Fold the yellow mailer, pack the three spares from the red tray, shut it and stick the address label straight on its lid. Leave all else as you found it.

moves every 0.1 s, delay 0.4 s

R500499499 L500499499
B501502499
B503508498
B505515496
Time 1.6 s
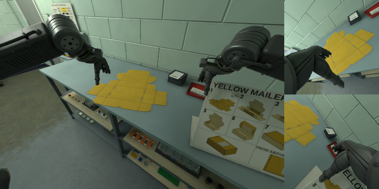C538 R561563340500600500518500598080t513490603i518589604m503589605r489590602l476588586e611533264 L456557350500600500481500402081t513510603i518411604m503410605r489410602l476412586e391535287 E511538

B508523493
B511531491
B514538489
B516544488
B518549486
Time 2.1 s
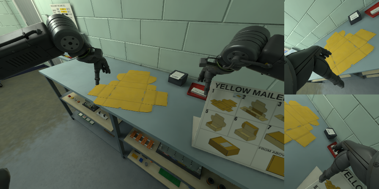C538 R561563340500600500518500598080t513490603i518589604m503589605r489590602l476588586e611533264 L456557350500600500481500402081t513510603i518411604m503410605r489410602l476412586e391535286 E511538

B520554484
B522559482
L499500499 B524563482
B525566481
B525567481
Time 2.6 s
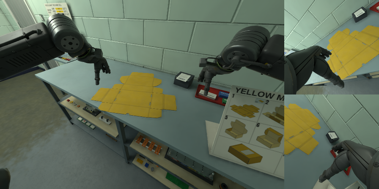C538 R561563340500600500518500598080t513490603i518589604m503589605r489590602l476588586e610533265 L456557350500600500481500402081t513510603i518411604m503410605r489410602l476412586e390535287 E511538

B525568480
B525568480
B525567480
B524564481
R501500499 B523562482
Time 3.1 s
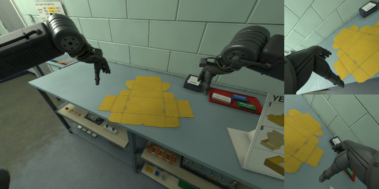C538 R561563340500600500518500598080t513490603i518589604m503589605r489590602l476588586e611533264 L457557350500600500481500402081t513510603i518411604m503410605r489410602l476412586e391535287 E511538

B522559484
B520554485
B518548486
B516543487
B513537489
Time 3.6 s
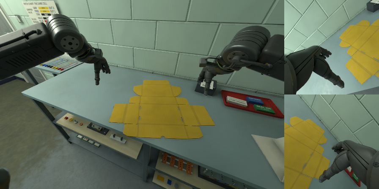C538 R562563340500600500518500598080t513490603i518589604m503589605r489590602l476588586e613533263 L457557350500600500481500402081t513510603i518411604m503410605r489410602l476412586e393535285 E511538

B511530491
B508522494
B505514496
B502507498
hold
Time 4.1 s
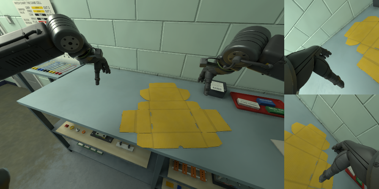C538 R562563340500600500518500598080t513490603i518589604m503589605r489590602l476588586e612533263 L457557350500600500481500402081t513510603i518411604m503410605r489410602l476412586e392535286 E511538

hold
hold
hold
hold
R500497499 L500497499
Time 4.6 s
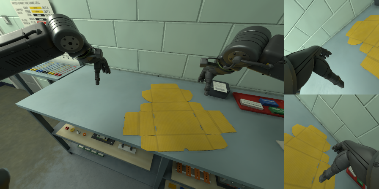C538 R562563340500600500518500598080t513490603i518589604m503589605r489590602l476588586e611533264 L457557350500600500481500402081t513510603i518411604m503410605r489410602l476412586e391535287 E511538

R500492498e500494501 L501492498e501493501
R500486498e500487501 L501486498e501486501
R500480499e500479501 L500479499e500479501
R500474499e499474501 L500474499e501474501
R501468499e499472501 L500468499e502472501
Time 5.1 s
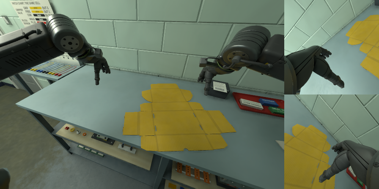C538 R561562340500600500518500598080t513490603i518589604m503589605r489590602l476588586e611533264 L456557350500600500481500402081t513510603i518411604m503410605r489410602l476412586e391535287 E511538

R500468499e499472501 L500468499e502472501
R500468499e499472501 L500468499e502472501
R500471499e499473501 L500471499e501473501
R500474499e500474501 L500473498e501474501
R500473498e500474501 L500472498e501473501
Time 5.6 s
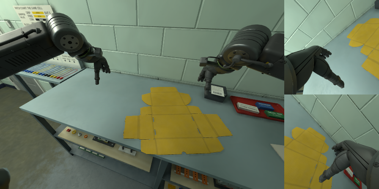C538 R562561340500600500518500598080t513490603i518589604m503589605r489590602l476588586e610532264 L457556350500600500481500402081t513510603i518411604m503410605r489410602l476412586e391535287 E511538

R500472498e500473501 L500472499e501473501
R500471498e499473501 L500472499e501472501
R500474499e499474501 L500474499e501474501
R500474499e499475501 L500474498e501475501
R501476499e500476501 L500476499e501476501
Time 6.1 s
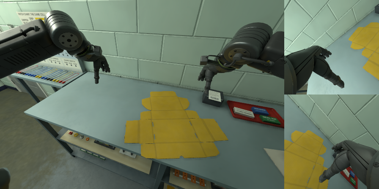C538 R561561340500600500518500598080t513490603i518589604m503589605r489590602l476588586e610532264 L456555350500600500481500402081t513510603i518411604m503410605r489410602l476412586e391534287 E511538

R501474499e500475501 L501474499e501475501
R500474499e500475501 L500474499e501474501
R500474499e499474501 L501474498e501474501
R500475498e499475501 L500475498e501474501
R500475498e500476501 L500474498e501475501
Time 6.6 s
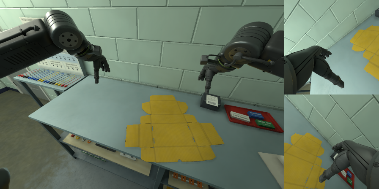C538 R562561340500600500518500598080t513490603i518589604m503589605r489590602l476588586e610532264 L456556350500600500481500402081t513510603i518411604m503410605r489410602l476412586e391534287 E511538

R500476498e500476501 L500476499e500475501
R500481499e500478501 L500481499e500477501
R500488499e500485501 L500488499e500484501
hold
hold
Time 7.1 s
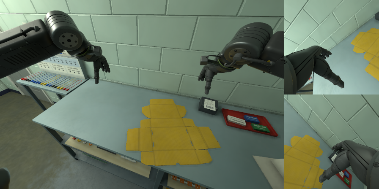C538 R561561340500600500518500598080t513490603i518589604m503589605r489590602l476588586e610532264 L456556350500600500481500402081t513510603i518411604m503410605r489410602l476412586e391534287 E511538

hold
E499501
E484516
E460540
E437563
E431569
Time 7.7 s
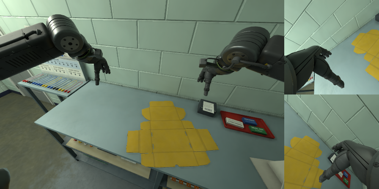C538 R561563340500600500518500598080t513490603i518589604m503589605r489590602l476588586e611533264 L456557350500600500481500402081t513510603i518411604m503410605r489410602l476412586e391535287 E511539

R501499499 E447553
hold
hold
hold
hold
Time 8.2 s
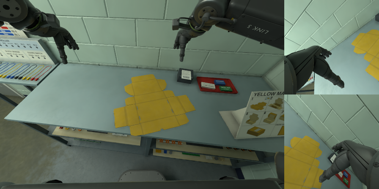C555 R527556356500600500490500599080t513490603i518589604m503589605r489590602l476588586e595526297 L423551336500600500510500400081t513510603i518411604m503410605r489410602l476412586e378529257 E495555

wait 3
R498500498499500502500
R490503496497499507500
R477507493493498515500
R462510489488498525500
R447509484482499536500
